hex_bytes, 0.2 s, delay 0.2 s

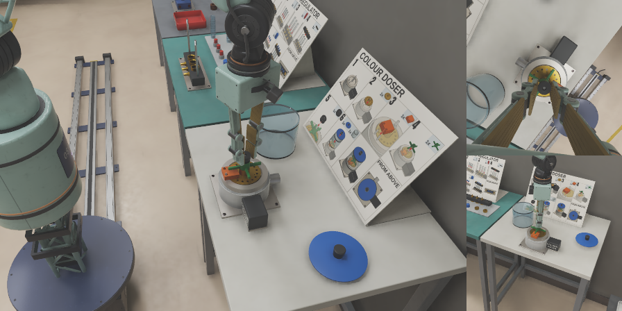R 34 638 705, 0 100 0, -76 0 -64, 28. Base. Camera 786, 1 68 73, 100 -1 0

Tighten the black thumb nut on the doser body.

8017FC8028007FDBE8FFC800800800
